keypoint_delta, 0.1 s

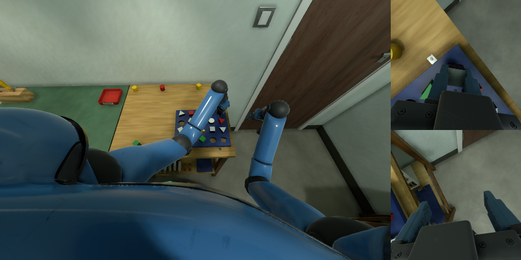R 349 606 416, 11 90 42, 97 0 -26, 94. L 160 644 512, 22 96 19, 67 -1 -75, 28. Base. Camera 1486, 0 87 50, 100 0 0

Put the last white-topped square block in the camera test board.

R500500500 L500511500482501521518501480 B500500500
